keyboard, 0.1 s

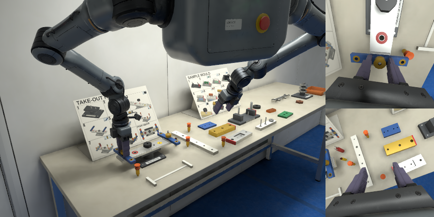R 280 423 1179, -24 85 47, 89 0 45, 66. L -182 530 979, 1 100 1, 55 0 -84, 40. Base. Camera 618, -1 33 94, 100 3 0

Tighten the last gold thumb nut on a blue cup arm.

L> q11
